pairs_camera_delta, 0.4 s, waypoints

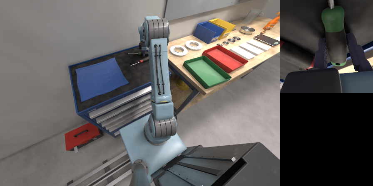R 36 -339 820, 0 55 84, 7 -84 54, 33. Base. Camera 1479, 0 -55 -84

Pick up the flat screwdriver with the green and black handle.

position x=+0 y=-11 z=-17 rotation rx=+0.0 ry=+0.3 rz=+0.4 grip=-33
